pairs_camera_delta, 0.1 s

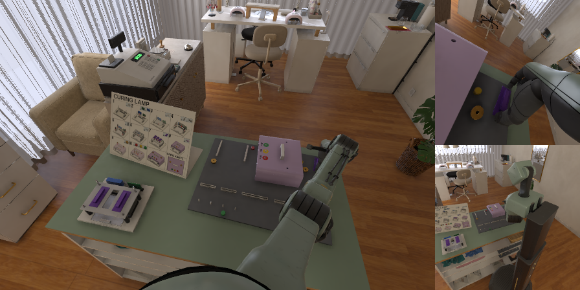R 466 77 966, 0 69 73, 44 -65 62, 50, tips 20 9 149, 19 103 150, 8 53 90, -13 48 80. Base. Camera 781, 0 -70 -72

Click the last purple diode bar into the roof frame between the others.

position x=+0 y=+0 z=+0 grip=-8 thumb thumb_x=+0 thumb_y=+7 thumb_z=+0 index index_x=+0 index_y=-8 index_z=+0 middle middle_x=+0 middle_y=+0 middle_z=+0 ring ring_x=+0 ring_y=+0 ring_z=-1 | base forward=+0 left=+0 turn_left=+0.0
